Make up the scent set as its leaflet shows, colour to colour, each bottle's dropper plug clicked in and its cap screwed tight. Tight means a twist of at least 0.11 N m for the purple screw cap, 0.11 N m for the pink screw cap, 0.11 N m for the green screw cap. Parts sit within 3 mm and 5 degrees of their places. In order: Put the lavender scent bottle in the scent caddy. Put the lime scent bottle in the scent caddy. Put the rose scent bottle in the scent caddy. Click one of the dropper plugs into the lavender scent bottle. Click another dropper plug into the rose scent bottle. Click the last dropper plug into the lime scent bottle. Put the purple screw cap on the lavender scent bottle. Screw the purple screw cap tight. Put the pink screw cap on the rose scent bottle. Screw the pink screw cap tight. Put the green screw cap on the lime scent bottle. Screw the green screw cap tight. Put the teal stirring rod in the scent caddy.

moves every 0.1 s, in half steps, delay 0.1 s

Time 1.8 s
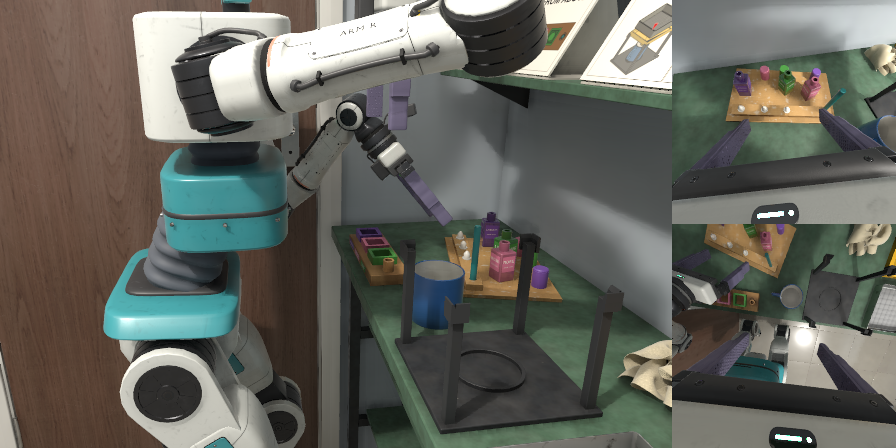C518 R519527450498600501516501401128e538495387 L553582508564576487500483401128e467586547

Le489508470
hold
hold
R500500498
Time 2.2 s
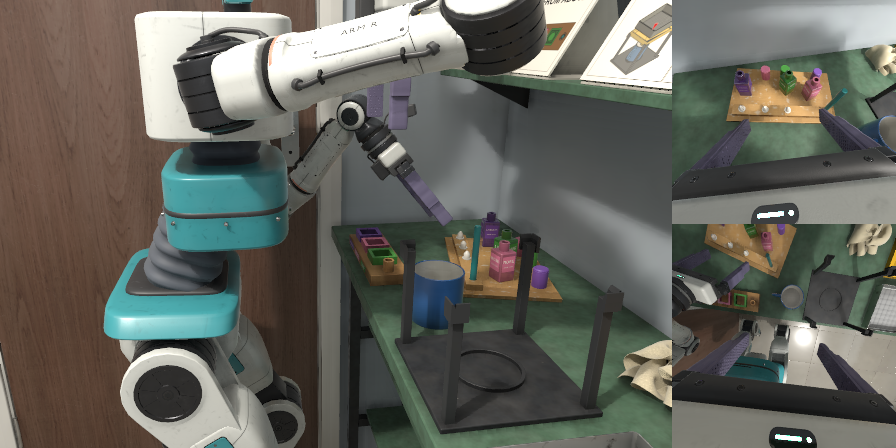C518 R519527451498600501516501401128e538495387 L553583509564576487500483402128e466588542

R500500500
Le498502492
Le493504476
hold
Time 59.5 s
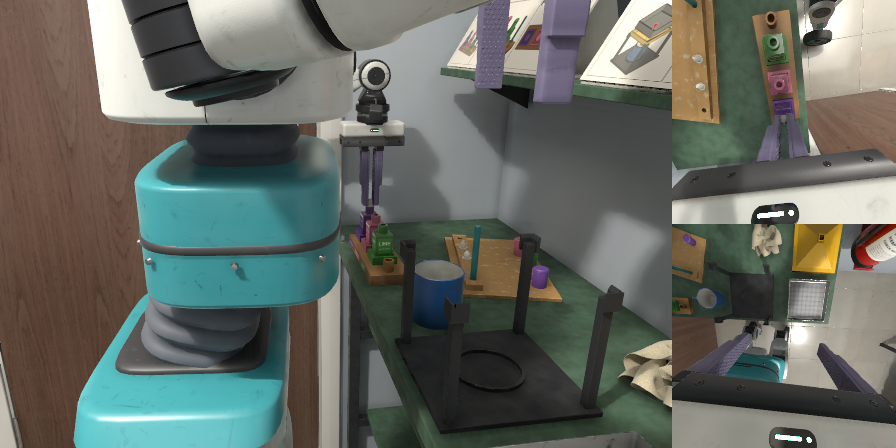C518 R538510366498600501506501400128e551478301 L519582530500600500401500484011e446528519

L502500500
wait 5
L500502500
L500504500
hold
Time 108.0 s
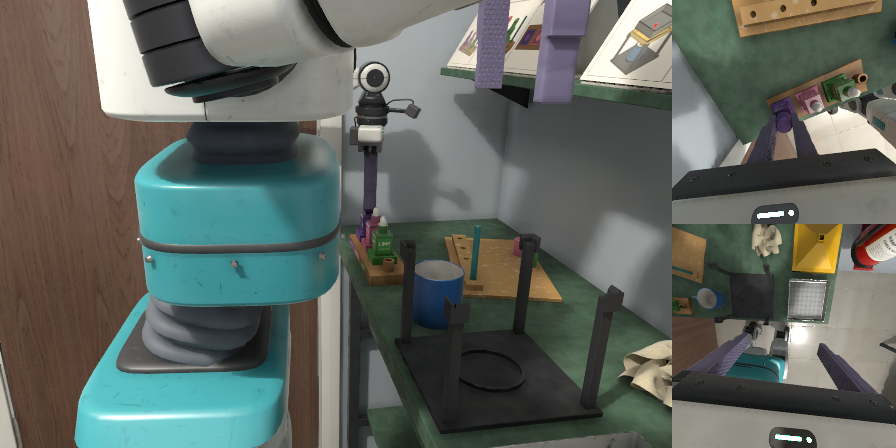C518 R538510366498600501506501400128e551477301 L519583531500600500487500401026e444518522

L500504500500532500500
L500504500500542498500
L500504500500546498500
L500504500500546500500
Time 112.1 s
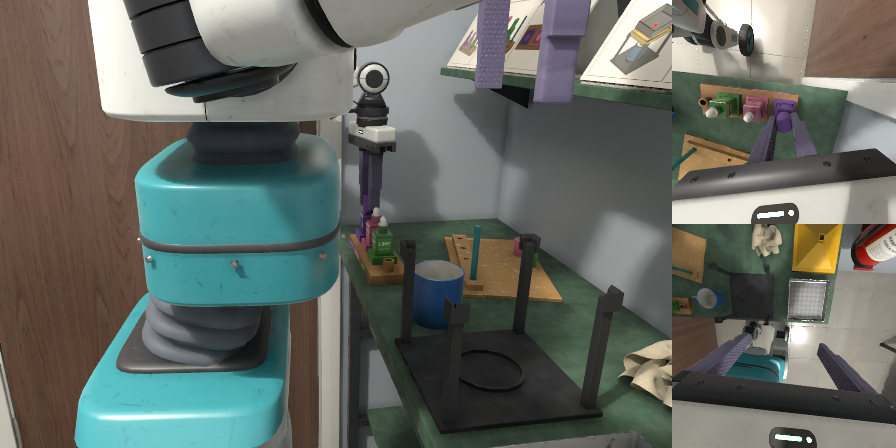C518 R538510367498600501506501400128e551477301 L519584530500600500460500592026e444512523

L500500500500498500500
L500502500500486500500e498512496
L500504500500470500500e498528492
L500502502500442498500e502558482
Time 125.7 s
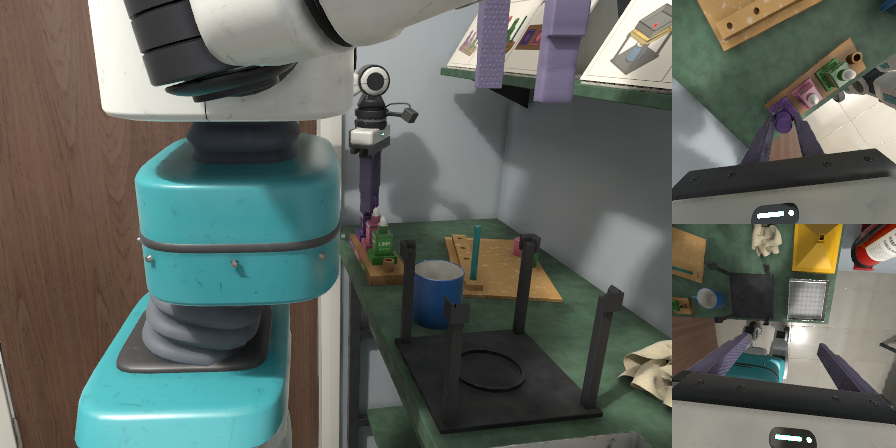C518 R538510367498600501506501400128e551477301 L519585531500600500473500404037e446530517

L500500500500400500500e500498502
L500500500500400500500e500498502
L500500500500398500500e500498502
L500500500500398500500e500498500
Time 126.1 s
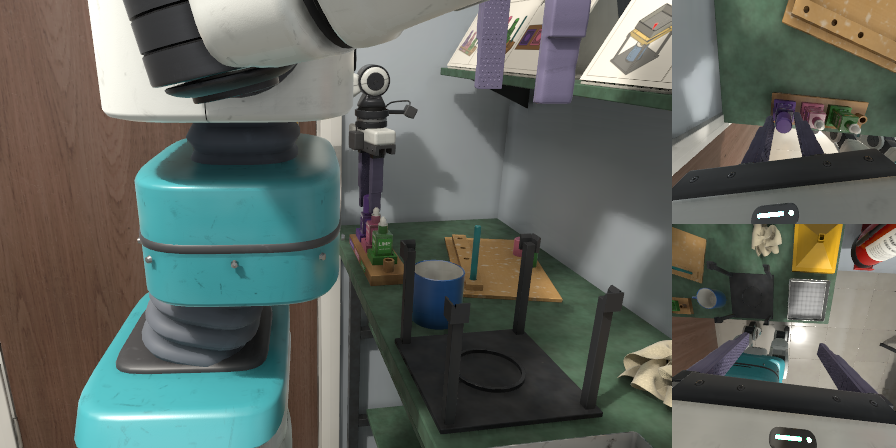C518 R538510366498600501506501400128e551478301 L519585531500600500547501412037e446531517

L500500500500400500500e500504498
L500502500498400498500e500500500
L500502500498400498500e498498500
L500500500500398500500e502492504
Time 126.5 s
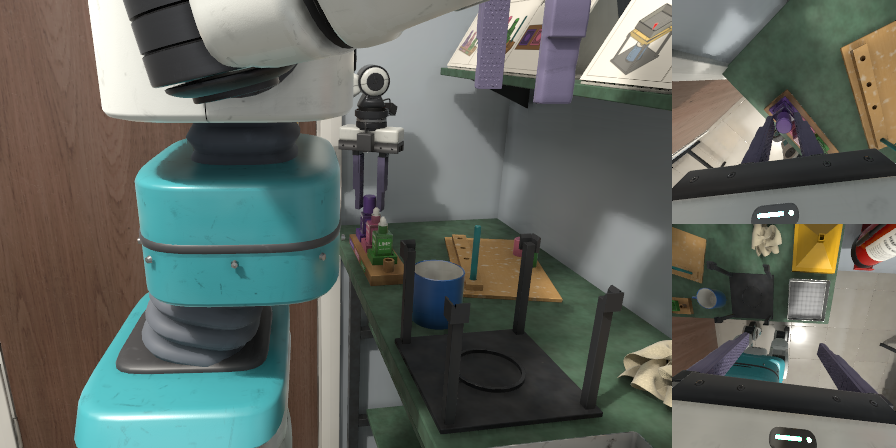C518 R538510366498600501506501400128e551478301 L519585531500600500595500469037e446531517

L500500500500398500500
L500500500500400500500e500504498
L500500498500400500500e498498500
L500500500500404500500e498496502
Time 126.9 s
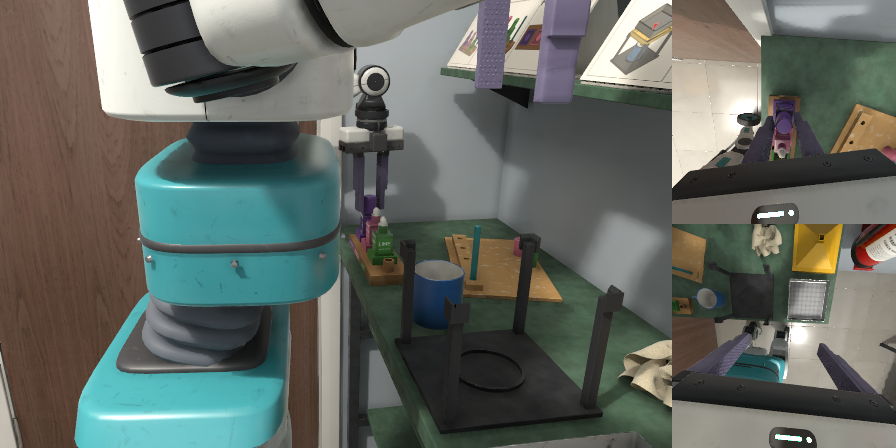C518 R538510367498600501506501400128e551477301 L518585531500600500590500544037e446531517

L500500500500428498500e496490504
L500498500500454500500
L500498500500478500500
hold
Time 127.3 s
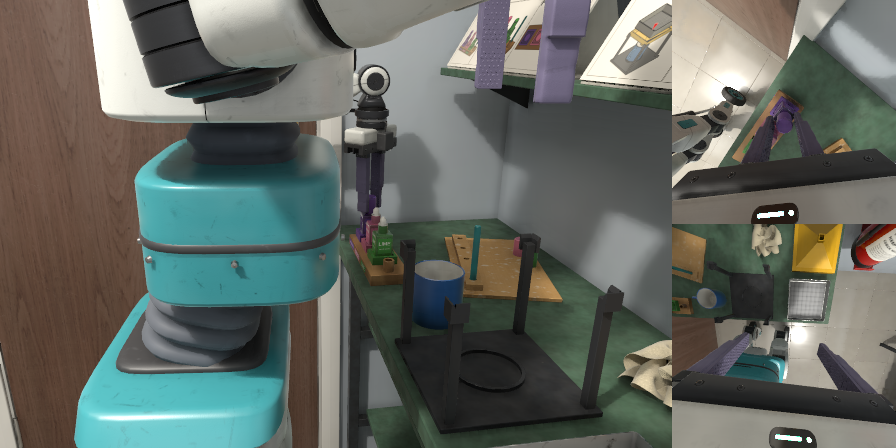C518 R538510366498600501506501400128e551478301 L518585530500600500559500580037e446529518

hold
L500500500500500500482
hold
hold
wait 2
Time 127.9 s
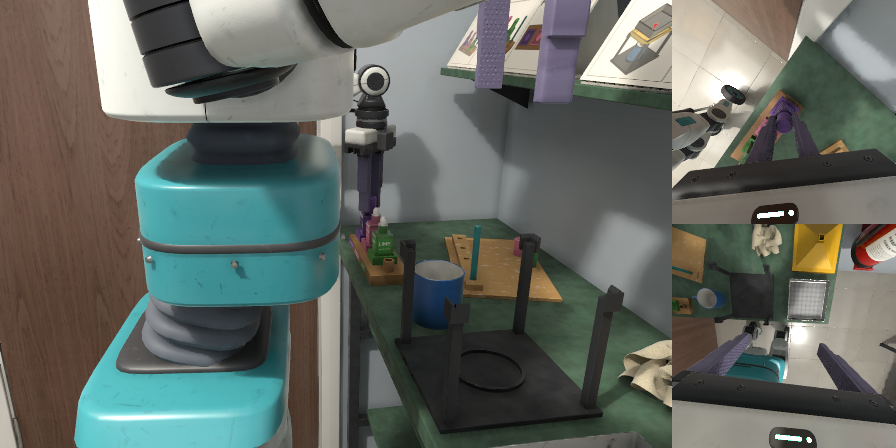C518 R538510367498600501506501400128e551477301 L518585530500600500559500581027e446530517

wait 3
L500502500500504500500
L500504500500508500500
L500506500500516500500
L500506500500526500500
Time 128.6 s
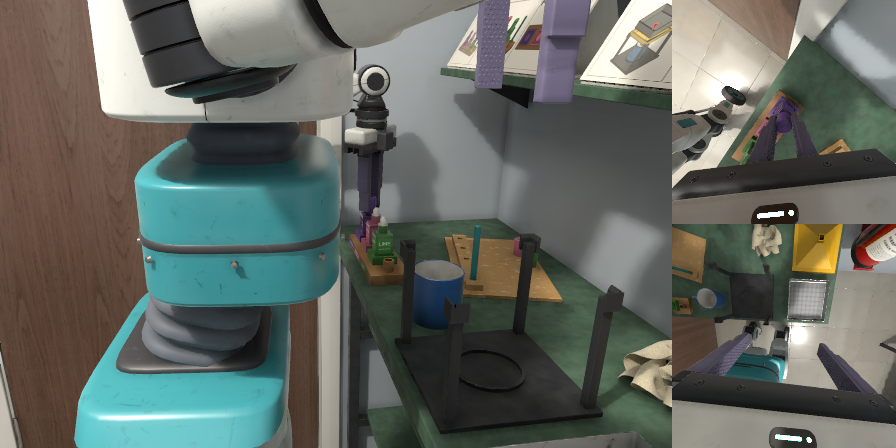C518 R538510366498600501506501400128e551477301 L518585530500600500561500579026e446530517

L500508500500534500500
L500506500500536500500
L500506500500536500500
L500506500500536500500
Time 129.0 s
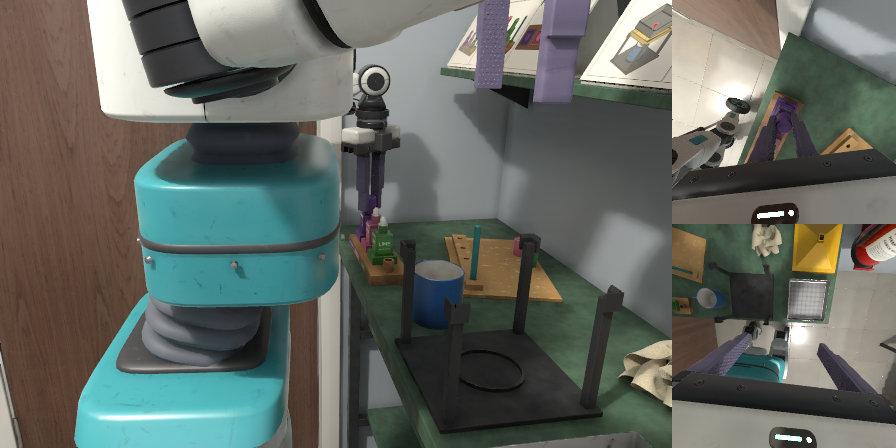C518 R538510366498600501506501400128e551478301 L518585530500600500577500564026e446528518

L500506500500538500500
L500506500500538500500
L500506500500536500500
L500506500500536498500
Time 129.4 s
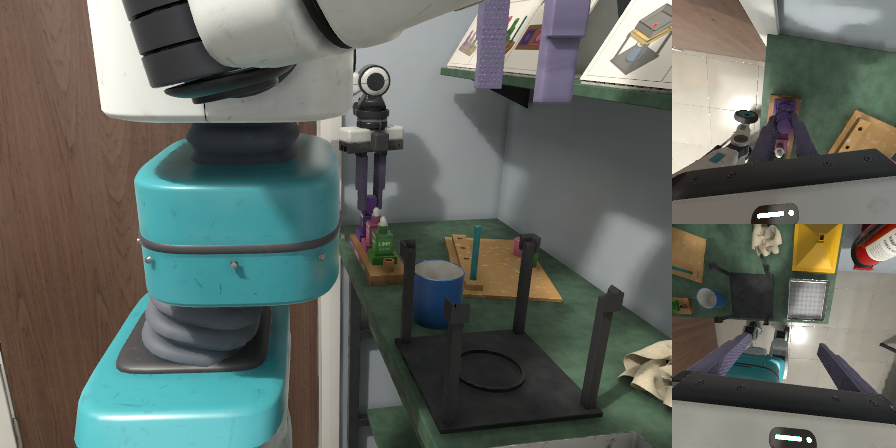C518 R538510366498600501506501400128e551478301 L518585531500600500592500540026e445527519

L500506500500536498500
L500506500500536500500
L500506500500536500500
L500506500500536500500
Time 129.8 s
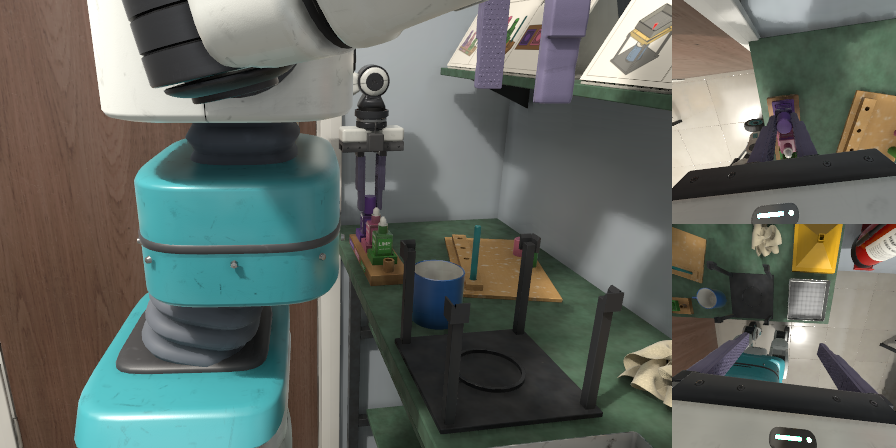C518 R538510366498600501506501400128e551478301 L518585531500600500599500514026e445525519

L500506500500536500500
L500506500500536500500
L500506500500538500500
L500506500500538500500
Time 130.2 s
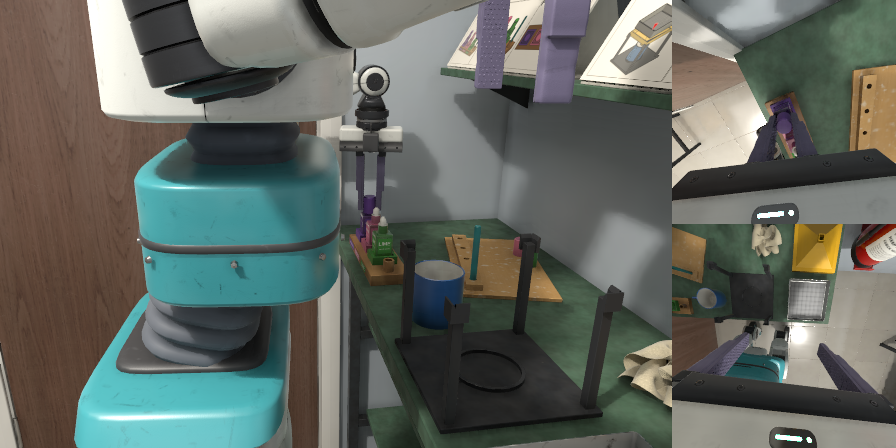C518 R538510366498600501506501400128e551477301 L519585531500600500599500487026e445524520

L500506500500536500500
L500506500500536500500
L500506500500536500500
L500506500500536500500
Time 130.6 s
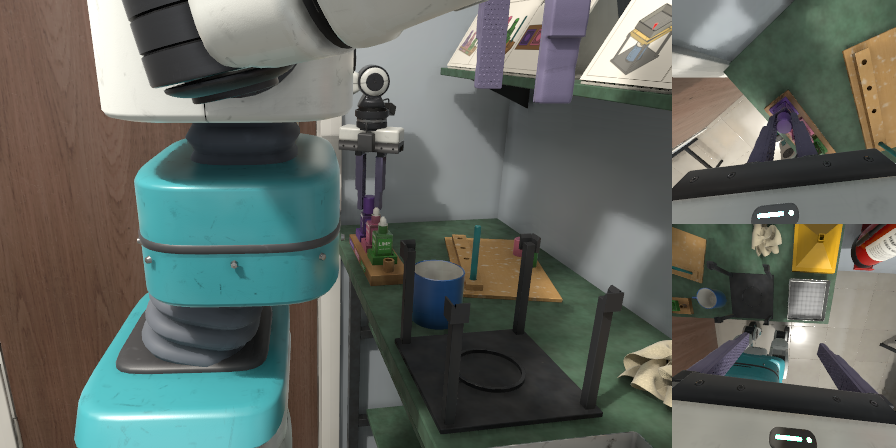C518 R538510366498600501506501400128e551478301 L519585531500600500592500461026e445523520

L498506498500536500500
L498506498500536500500
L500506500498536500500
L500508500498538500500
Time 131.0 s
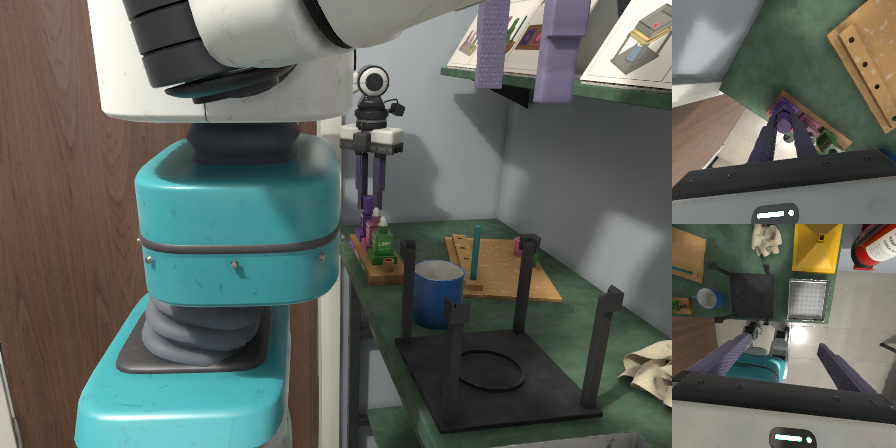C518 R538510366498600501506501400128e551477301 L519585531500600501578500438026e444522520

L500506498500538500500
L498506498500536500500
L498506500500536500500
L498506500500536500500
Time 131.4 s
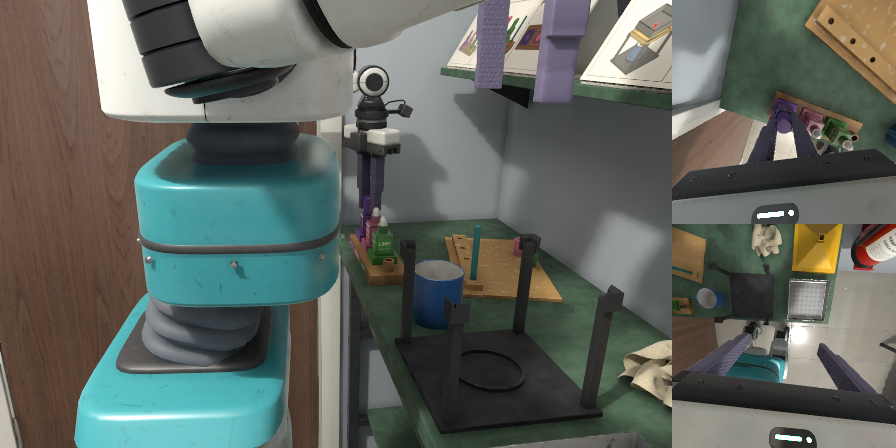C518 R538510366498600501506501400128e551478301 L519585531500600500558500419026e444521521

L500506500500536502500
L500506500500536502500
L498506500500536500500
L498506500500536500500
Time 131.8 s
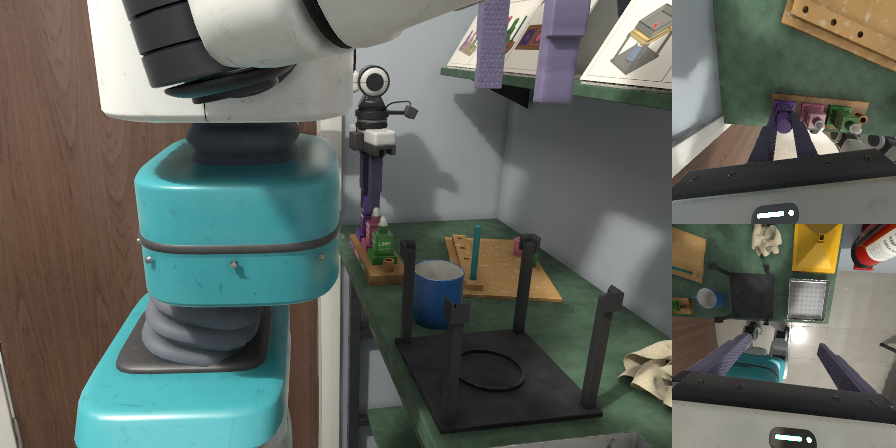C518 R538510366498600501506501400128e551477301 L519585531500600500535500406026e444519521

L498508500500536500500
L498506500500536502500
L498506500500536502500
L498508500500538500500
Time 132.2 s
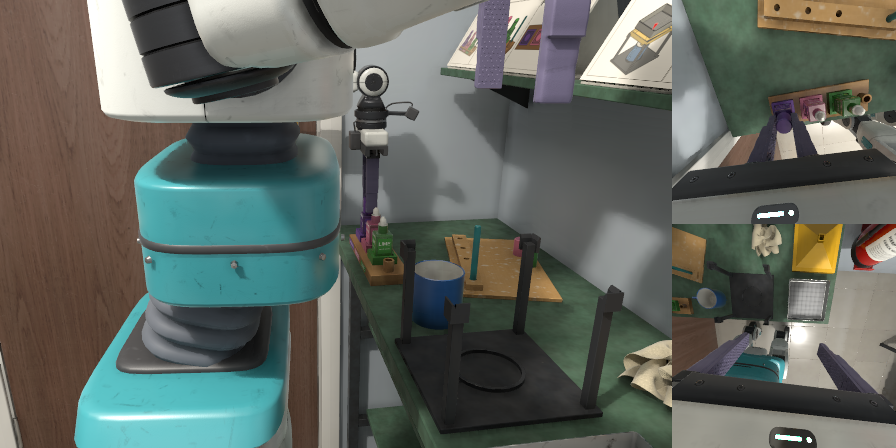C518 R538510366498600501506501400128e551477301 L519585531500600500512500401026e444519521

L498508500500538500500
L498506500500536502500
L498506500500536502500
L498506500500536500500
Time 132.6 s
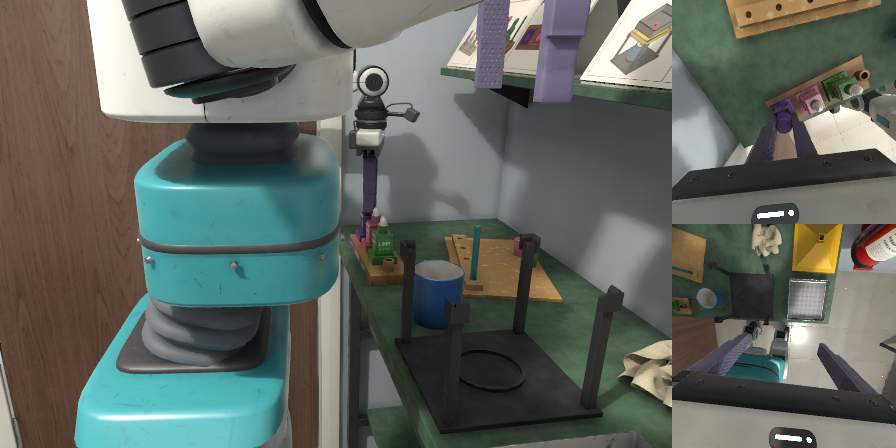C518 R538510366498600501506501400128e551477301 L519585531500600500481500402026e444518522

L498506500500536500500
L500506500500536500500
L500508500500532500500
L500500500500496500500
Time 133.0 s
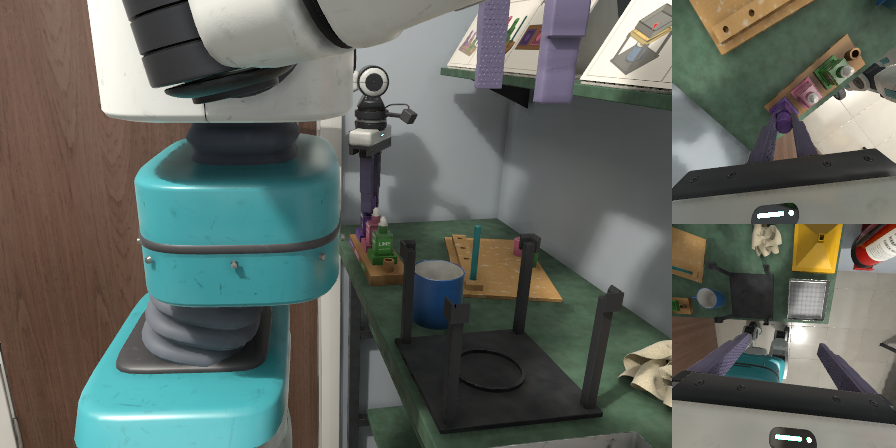C518 R538510366498600501506501400128e551477301 L519585531500600500456500410026e444517522

hold
hold
hold
hold
hold
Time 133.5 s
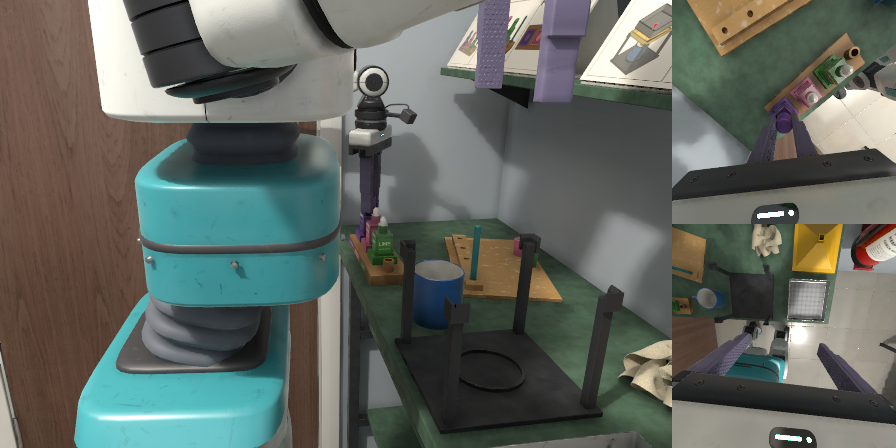C518 R538510367498600501506501400128e551477301 L519585531500600500458500409026e444517522

L500502500
L500506500500504500500
L500508500
L500508500500504500500
L500506500500506500500
L500506500500506500500
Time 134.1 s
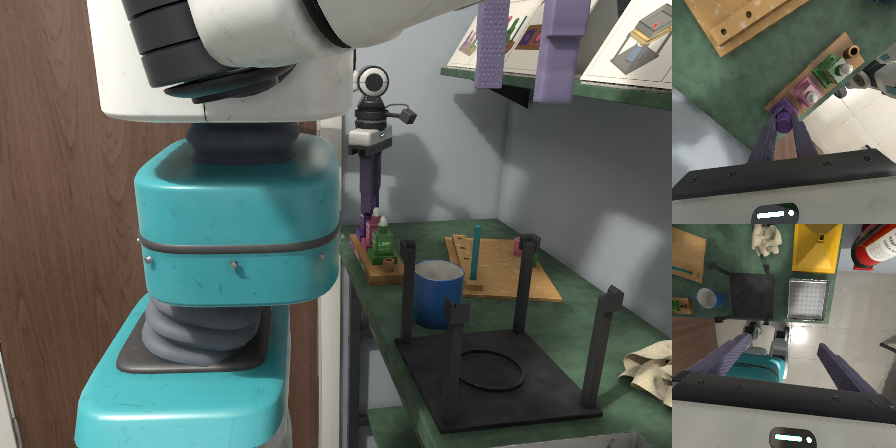C518 R538510366498600501506501400128e551477301 L519585531500600500456501410026e444517522

hold
hold
L498504500500498500500
L498504500500494500500e500512496
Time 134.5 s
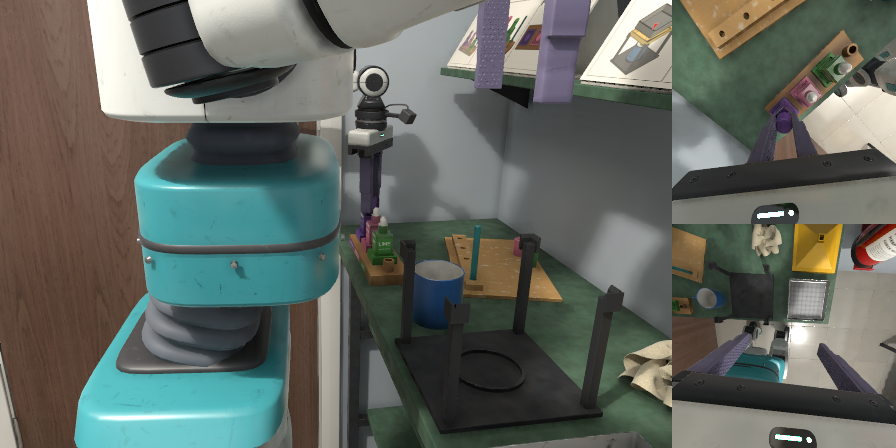C518 R538510366498600501506501400128e551478301 L520585531501600500454501411026e444517522

Le500512496
L500504500500498500520
hold
hold
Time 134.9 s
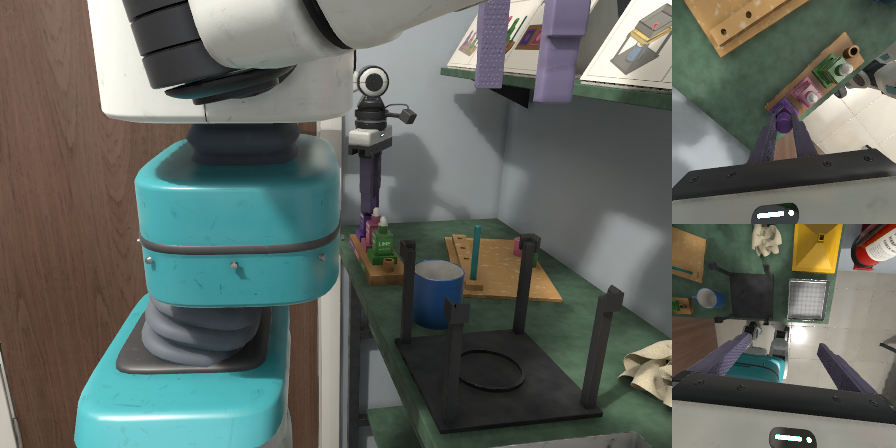C518 R538510366498600501506501400128e551478301 L519585531501600500456501410026e444519521

hold
L498502500
hold
hold
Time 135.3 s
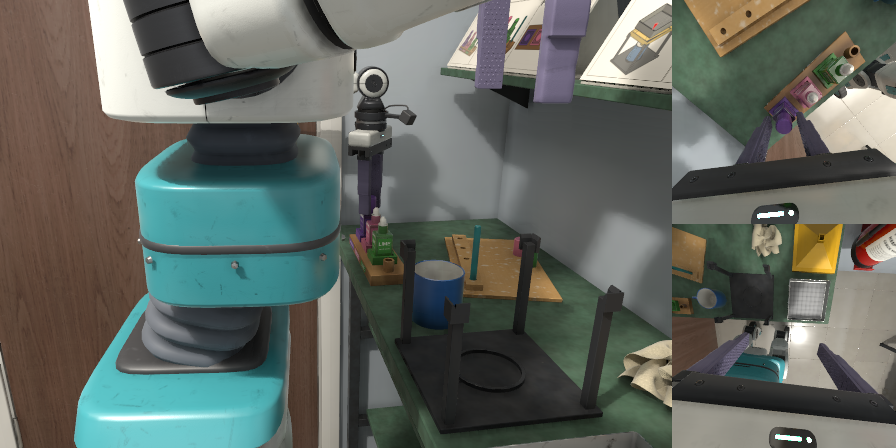C518 R538510367498600501506501400128e551478301 L519586531501600500456501410046e444519521

hold
Le502512496
Le506536488
Le508552482
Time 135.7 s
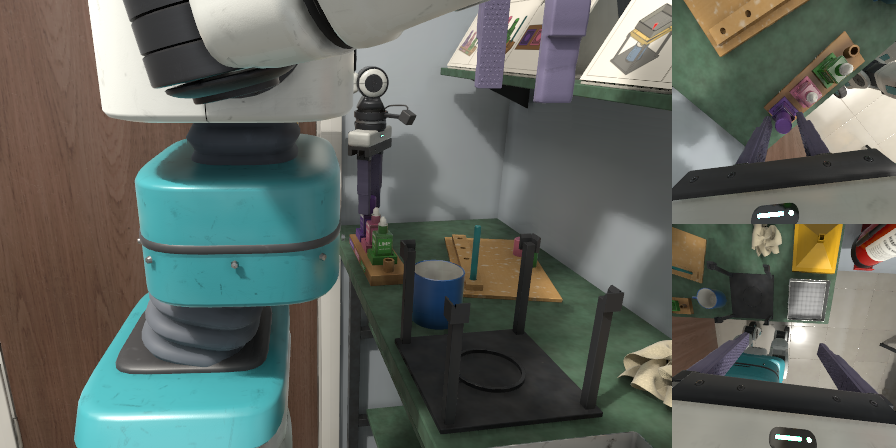C518 R538510367498600501506501400128e551477301 L519586531500600500456501410046e444520521

Le511556478
Le513556476
L500500500e517554476
Le521556473
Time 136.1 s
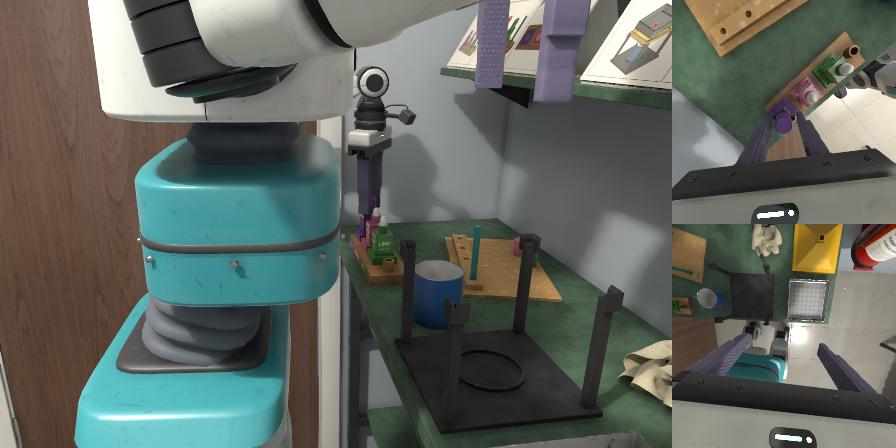C518 R538510367498600501506501400128e551477301 L519586531501600500456501410046e446532516

Le525554471
Le521540477
hold
hold
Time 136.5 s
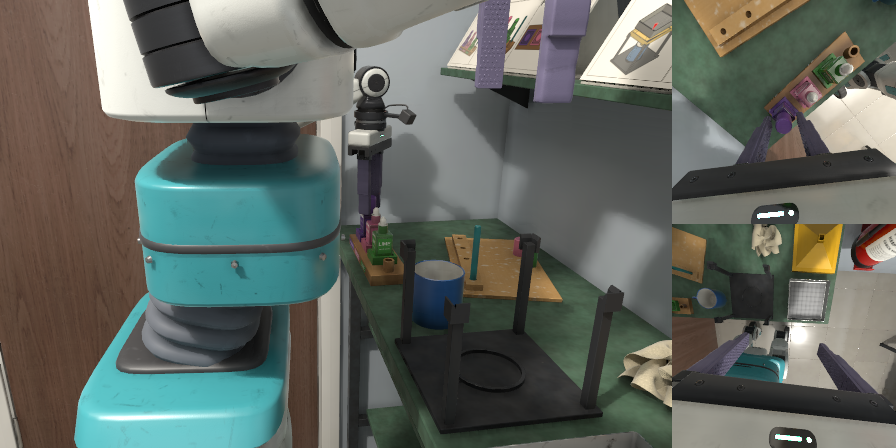C518 R538510366498600501506501400128e551477301 L519586531501600500456501410046e450543510

hold
L500494500
L500488500e498486510
L502476500e495470520
L504464500e497462526
